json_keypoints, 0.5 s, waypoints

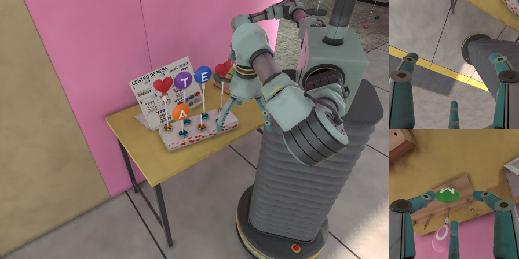R 414 -535 214, -1 0 -100, 100 -8 -1, 81, tips 0 -49 147, 42 24 147, -42 25 146. L 277 340 483, 0 1 -100, 26 -97 -1, 142, tips 0 82 146, 71 -41 147, -71 -41 147. Base. Camera 229 967 988, 23 -71 -66, -96 -27 -4
{"right": {"points": [415.1, -535.4, 334.2, 363.9, -530.7, 214.6, 464.8, -538.9, 213.9], "thumb": [0.0, -48.7, 147.0], "index": [42.0, 24.1, 146.7], "middle": [-42.2, 24.5, 146.4]}, "left": {"points": [276.9, 339.0, 603.4, 298.2, 261.5, 483.0, 256.3, 418.1, 483.8], "thumb": [0.0, 82.0, 146.2], "index": [71.4, -41.1, 146.8], "middle": [-71.2, -41.2, 146.5]}, "base": [0.0, 0.0, 0.000]}

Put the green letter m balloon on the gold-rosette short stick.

{"right": {"points": [400.8, -565.5, 296.2, 349.6, -561.1, 176.5, 450.9, -570.5, 176.0], "thumb": [0.0, -48.9, 147.0], "index": [41.8, 24.5, 146.7], "middle": [-42.2, 24.7, 146.5]}, "left": {"points": [276.9, 339.5, 603.3, 298.2, 261.8, 483.0, 256.2, 418.4, 483.7], "thumb": [0.0, 82.5, 146.6], "index": [71.3, -41.0, 146.9], "middle": [-71.4, -40.9, 146.7]}, "base": [-0.2, -0.2, 0.000]}
